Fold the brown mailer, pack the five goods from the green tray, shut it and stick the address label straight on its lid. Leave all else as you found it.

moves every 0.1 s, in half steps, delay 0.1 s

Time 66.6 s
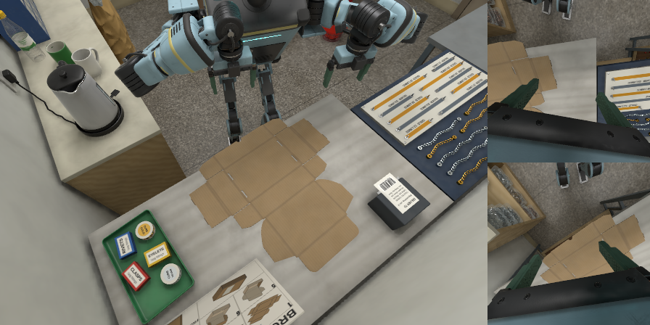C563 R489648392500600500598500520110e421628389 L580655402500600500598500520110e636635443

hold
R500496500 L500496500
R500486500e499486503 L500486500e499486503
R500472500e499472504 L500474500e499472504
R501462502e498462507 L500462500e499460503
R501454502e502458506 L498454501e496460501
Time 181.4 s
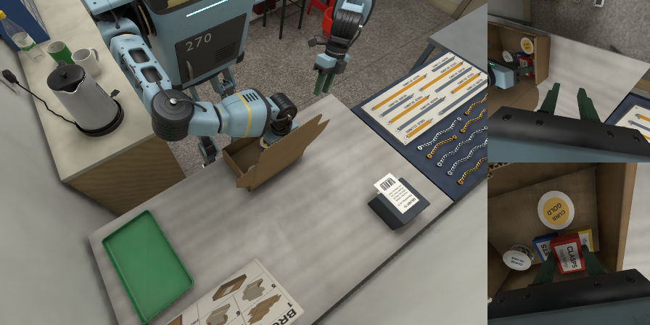C563 R528696358508599489583500556047e454617342 L564665400484594469580530551035e599614490

hold
hold
hold
R499494498500500500514 L496486489496518495505
R498484501500500500508 L492472479491538488504
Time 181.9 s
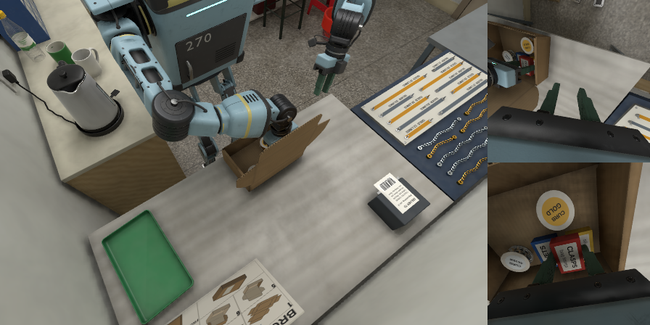C563 R528696358508599488583500556047e454618342 L564664400484594469581530550035e599614490

R497452503 L489468474490544484500
R495420504500498500493 L489470474489546487500
R485400501500488500500e479440482 L491470476489544487500
R471396498501474502497e466434478 L491472476491544486503
R454400496501454504500e448440474 L489472474491544486500
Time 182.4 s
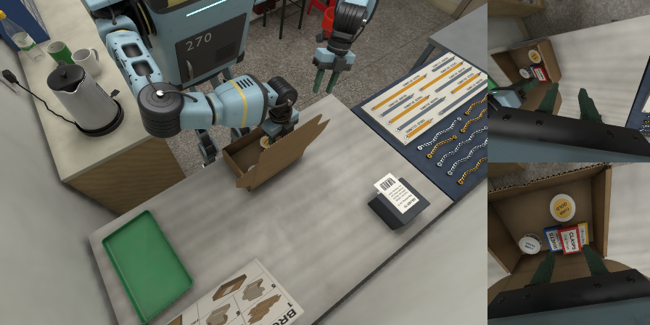C563 R526677358509599489579500562051e451609339 L561656393483593466597521508039e600613484

R438408493502436506497e432448472 L490472472489544487503
R434412488504428505500e426452474 L492472471489544487500
R434414488504426505500 L493476470491546488500
R444412482503426503500 L495478468490546491500
R461412474503426503497 L497480463491544493500
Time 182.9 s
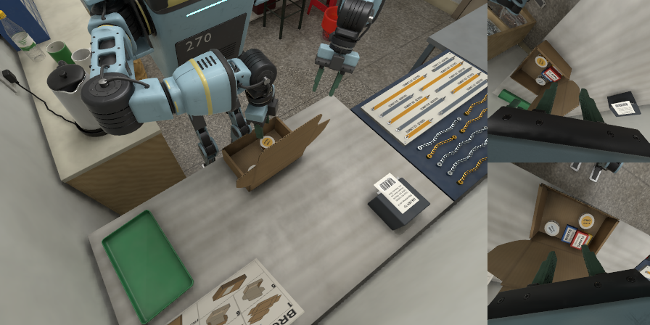C563 R509652356510599497528500596048e433595332 L559648385479592466593508464043e600611475

R486416461505426502500 L504490454494544496505
R510420445509428501500 L512500445496546501500e491500446
R530426430510428498500 L515506441498544505497
R540436424510432498500 L514506446498538505500
R543464427508452497500e557490515 L514508450500534506500
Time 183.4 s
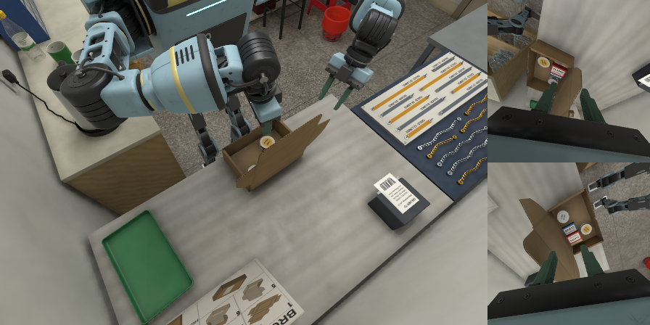C563 R510629341508599511460494591045e428589332 L561647371465590474570506429045e598612461

R543492437504474499500e557494517 L516510456500530506500
R526504461500488500500 L509506473499518503500
hold
R502500499
hold
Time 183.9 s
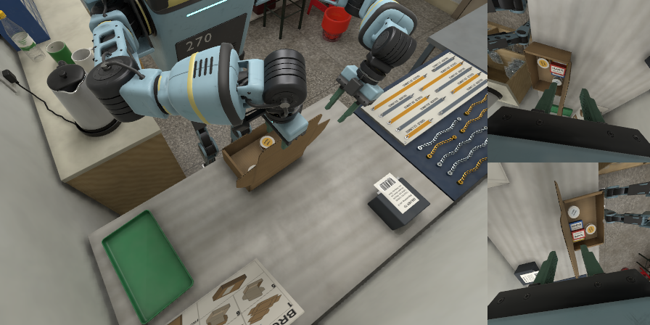C563 R517626330506599515443491582045e439588335 L564649364458589481556508417045e594613450

hold
hold
R500502500
hold
L499498498
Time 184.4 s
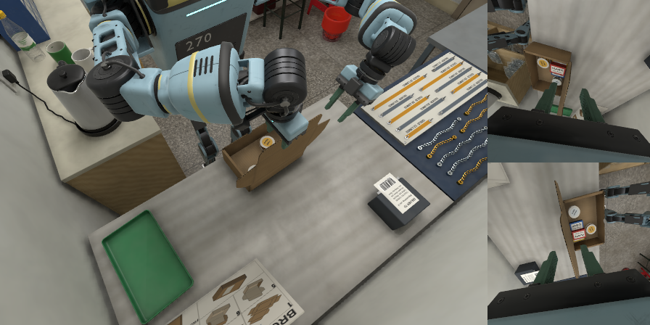C563 R517627330506599515444491582045e439588335 L563649364458589480556508418045e594613450

L499500498
hold
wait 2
R501500497 L501500497 B499500500
R504500492 L505500492 B496500500
R508500486 L508498486 B493500500
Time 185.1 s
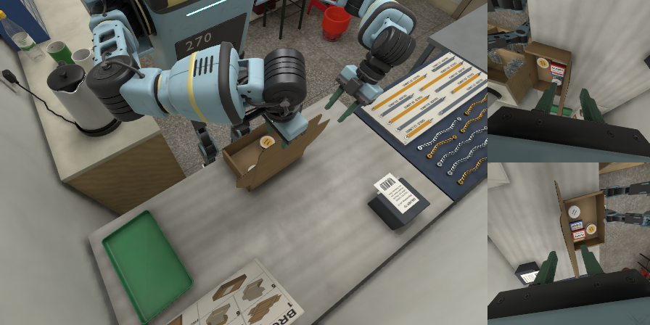C563 R517627330506599515444491582045e439588335 L563649363458589480556508418045e594613450

R510498486 L510498486 B490500500
R511498483 L511498483500500500500 B489500500
R510500486 L509500484 B489500500
R508502486 L508500486 B492500500
B496500500
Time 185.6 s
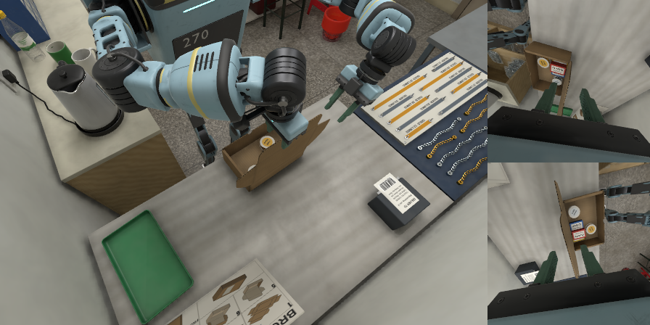C563 R517626330506599515444491582045e441588341 L563648363458589480556508418045e589613450

R503500497 L503500497
hold
hold
hold
R499504503500500500490 L498502501500500500492
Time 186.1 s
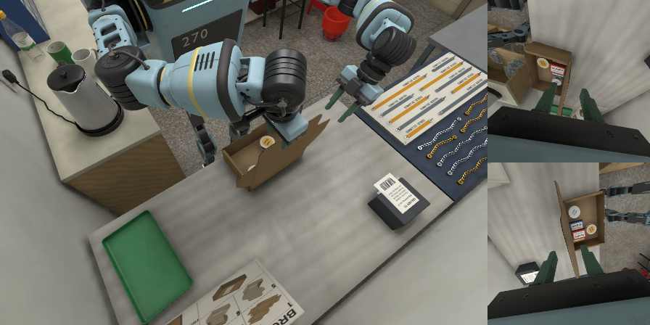C563 R517627330506599515444491582045e441588342 L564649363458589480556508418045e588613450

R497524510495500498500 L490518495495500498500
R497544514492502495482 L480536492492502495488
R498554511493502494500 L478544491
R501554508 L481540490
R501534504 L487526494499500498500
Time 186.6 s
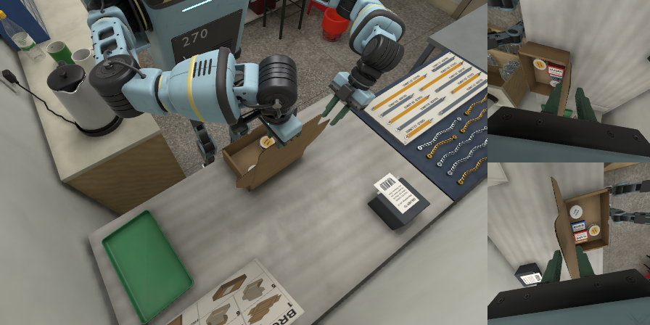C563 R517635332509599510444497583027e437592340 L560655362460589477556504417027e588616451

hold
hold
R500500500500500500473 L500500500500500500473
hold
hold
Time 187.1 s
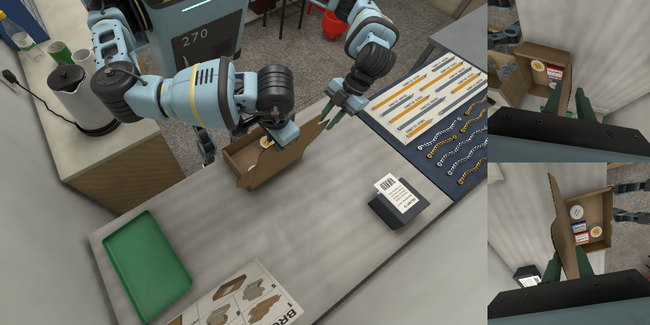C563 R517639333510599510444497583027e436594339 L558658361461589477555503417027e587618450

hold
L502500499
hold
hold
hold
R499504504481500488500
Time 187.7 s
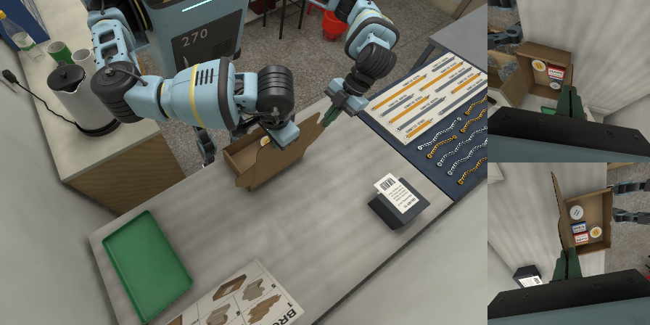C563 R517639333510599510444497583002e436594339 L558658361460589478555504417002e587618450

R495506508461500476500e436490483
R491510512453500470500e430490483
R491512510450500469500e438498487
R493514509450500467500e450504491
R495516508450500467500
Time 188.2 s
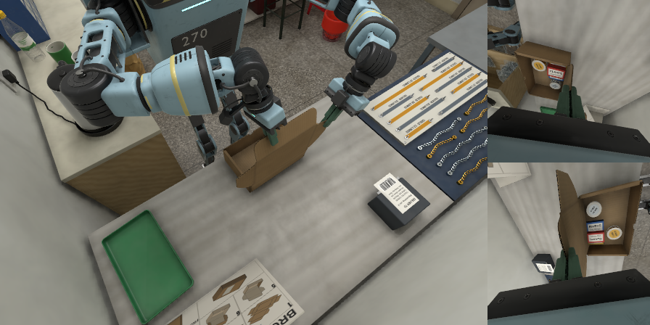C563 R516640335532592478448536577002e422593336 L559658361461589477555503417002e587618450

R495518508450502469500
R495518508450502469500
R496518506450502469500
R497518503450502469500
R498520501453502470500 L498500501501500502500
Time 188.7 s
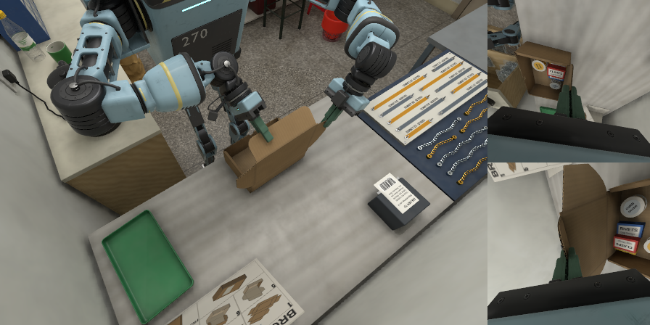C563 R514642338557557441468582548002e415600334 L559658361461589477556503417002e587618450

R498520501452502468500e518556504
R500520500450502469500e524556508
R499520498452502468500e528560511
R501518497452504468500e533558514
R503516497450504469500e530566519
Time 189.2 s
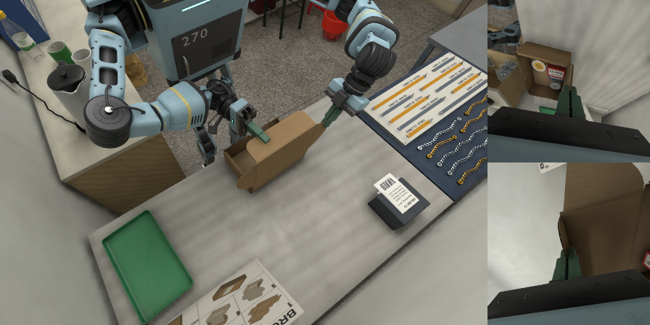C563 R513647339568504426498600504002e419615336 L559658361461589477556503417002e587618450

R504514494452504468500e515582524
R505514496452504467500e505594532
R501508497466504476500e503568526 L496500501
R500502500
hold
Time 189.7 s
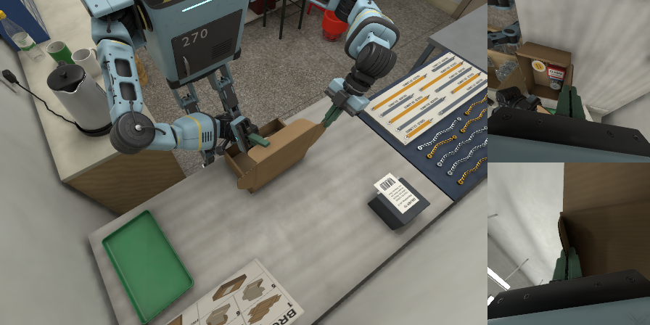C563 R514651339562456435525590463002e422635342 L559658361462589477556503417002e587618450

hold
R499496503511502507518
R491492510525502516527
R475490526539502524500e469476486
R459490540548502532514e460470483
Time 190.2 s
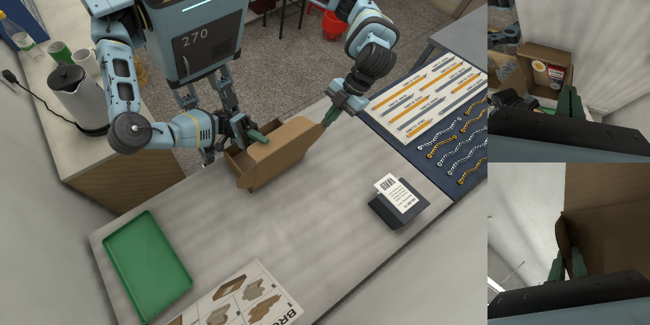C563 R513650340564466431519594472021e420634341 L559658361462589477556503417002e587618450

R445490531551496535500e440460481
R438492510555492533503e414444480
R429496487556488531500e387426488
R426498474555486529504
R432502472553486528500
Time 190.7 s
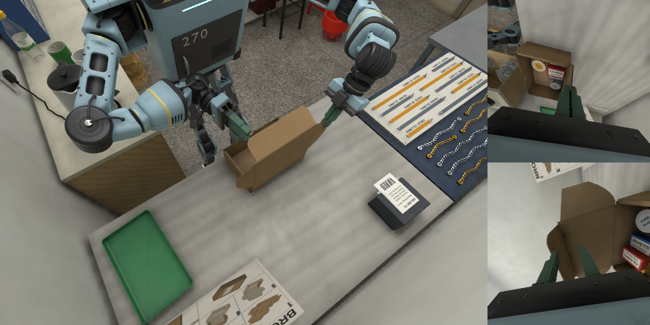C563 R498648345569522431488597520038e399620336 L559658361461589477556503417002e587618450

R442500474548488525500
R452500475544490522503
R464500473542492521500
R472500470542492521500
R484502468544494520500
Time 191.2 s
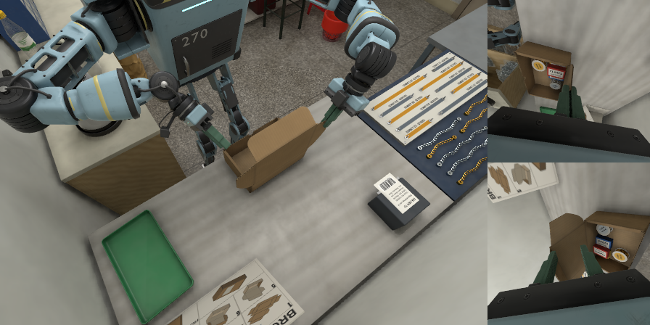C563 R483648337565563458464574556045e373602342 L559658361461589477556503417002e587618450

R499504462544496520500
R508504459544496520500
R518504457546496521500e556492478
R528504454547496523500
R532506454546496521500
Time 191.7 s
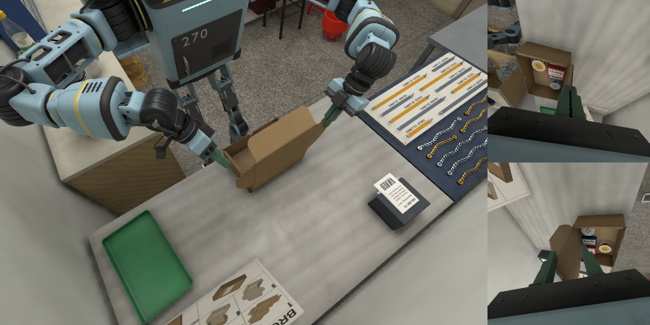C563 R483648326552585492450538578045e378596340 L559658361461589477556503417002e587618450

R528502456544498520500
R525498459541498519500
R518498472528498511500
R507500489510500503500
hold
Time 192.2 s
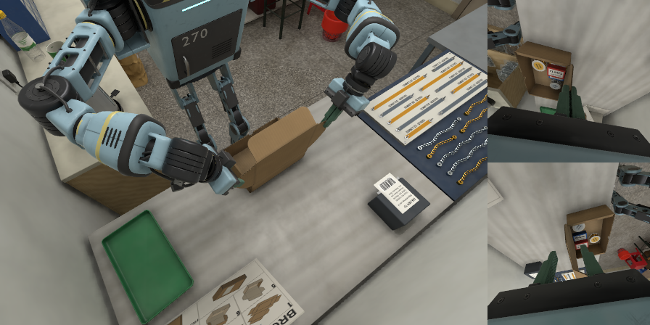C563 R490648315536589528444497583045e401598335 L559658361461589478556504417002e587617450

hold
R510520503498500501492
R521540510498498501482
R524548513
R520542514e513512500
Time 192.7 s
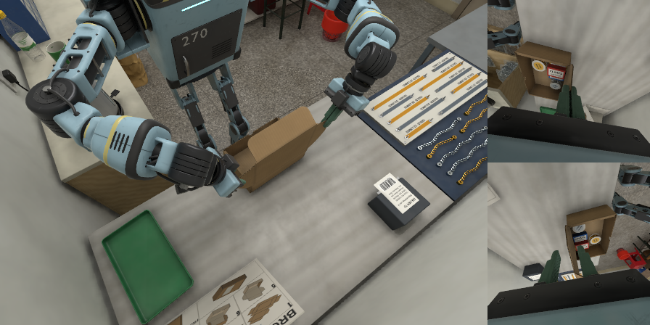C563 R492653316536589528443497582027e403600334 L559658361461589477556503417002e587618450

R510524509
R503506503
hold
R500502500500500500473
hold
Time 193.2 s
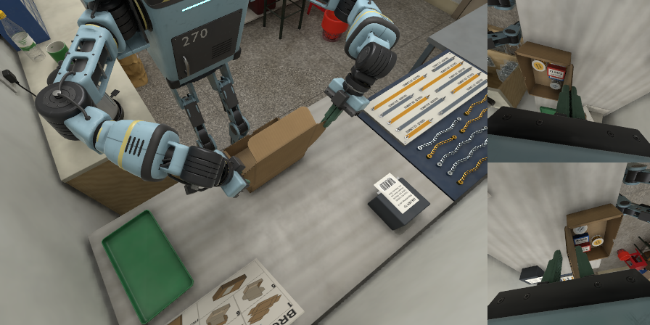C563 R495658318536589527443497582027e405602334 L559658361461589477556503417002e587618450

hold
hold
hold
hold
R495500508500528500500 L492502507500474500500
R491500516498556501500 L486502514499446498500
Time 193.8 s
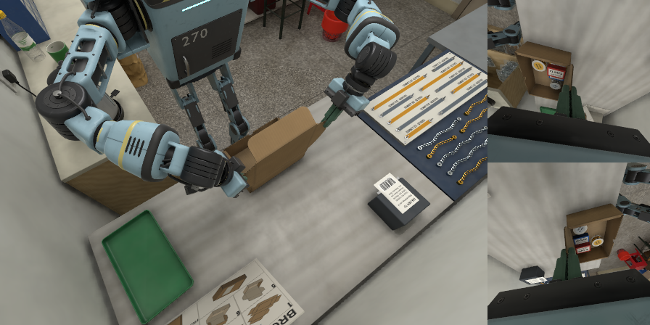C563 R495658318536589528443497582002e405602334 L559658361461589477556503417002e587618450

R490500521498564501500e449476506 L480504516499436498500
R492502520498562501500e462474506 L481504513500436500500
R497502520501564502500e476474504 L482504509500436500500e509492518
R499502520501564502500e491474503 L482504509502436499500
R503502520501564502500e507474502 L479504506502436499500
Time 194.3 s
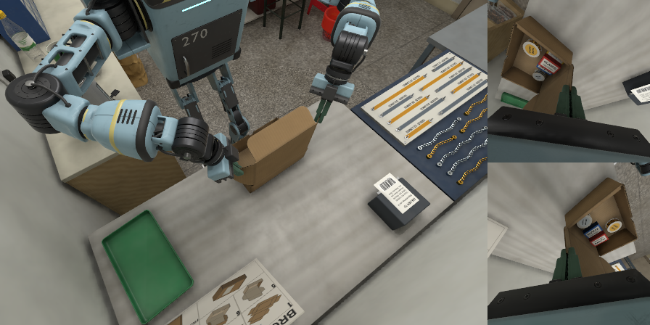C563 R493658324545590503497499600002e394596336 L554658365481590460592501460002e591617459

R503504520501562502500 L479506506500438500500
R506504521498562501500 L477506502499438498500
R506506523497564499500 L474508503497436499500
R507508525496562495500 L472510504493438498500
R504512528492560490500 L470514507488440496500
